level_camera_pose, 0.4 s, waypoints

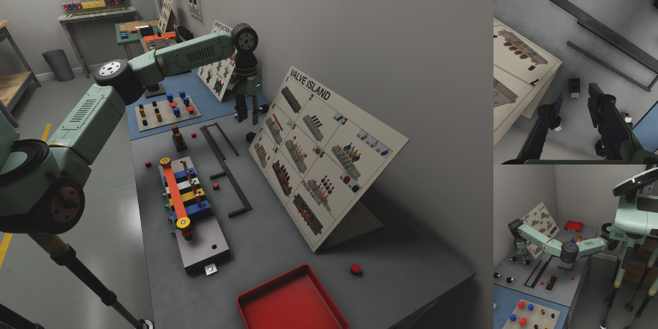R -18 421 753, 0 100 -1, -79 1 61, 42. Base. Camera 517, -4 64 77, 100 6 0
R496605438500600499421501561042 B500500500

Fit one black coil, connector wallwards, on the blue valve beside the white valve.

R497623438500600500418500557042
